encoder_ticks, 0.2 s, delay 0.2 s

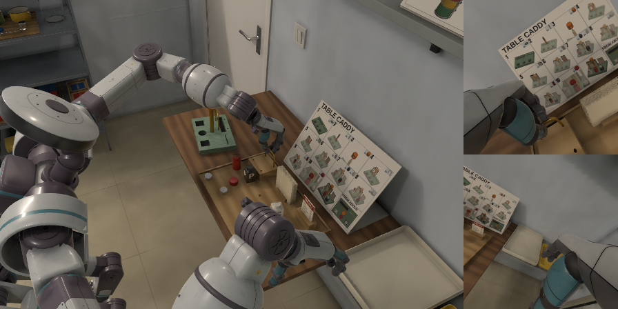R joints 114 75 -39 105 80 -96 24, 675 -497 337, 0 0 -100, 100 0 0, 119, tips 21 -13 152, 30 130 154, 6 130 155. L joints 140 43 -102 101 64 -72 73, 853 155 113, 0 0 -100, -99 -15 0, 2, tips 22 -46 153, 33 -68 154, 9 -68 154. Torso joints 275. Camera 386 -908 1122, 21 71 -67, 96 -28 0
3346,2897,1608,3242,2953,957,2325,119,21,-13,152,30,130,154,6,130,155,3645,2534,883,3201,2778,1234,2878,2,22,-46,153,33,-68,154,9,-68,154,275

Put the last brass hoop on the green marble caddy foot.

3346,2897,1608,3242,2953,957,2325,119,21,-13,152,30,130,154,6,130,155,3656,2533,894,3198,2792,1220,2867,0,22,-53,151,32,-64,153,8,-64,152,276
